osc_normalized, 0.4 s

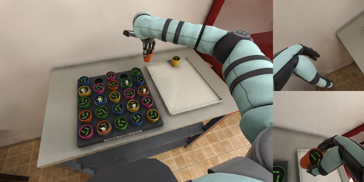R 618 -258 159, 0 0 -100, 68 -74 0, 43, tips 12 11 104, 18 67 105, 3 67 105. L 429 350 263, 0 0 -100, -97 -26 0, 68, tips 13 1 105, 18 -80 106, 3 -80 106. Base. Head -18 48. Camera 108 -23 553, 58 -21 -79, -31 -95 2

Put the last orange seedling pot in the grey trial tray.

[-0.028, 0.469, -0.010, 0.000, 0.000, 0.000, 0.29, 0.000, 0.000, 0.000, 0.000, 0.000, 0.000, 0.000, 0.000, 0.000, 0.000, 0.002, -0.001, 0.000, 0.000, 0.000, -0.71, 0.000, 0.000, 0.000, 0.000, 0.000, 0.000, 0.000, 0.000, 0.000, 0.000, 0.000, 0.000, 0.000, 0.000]
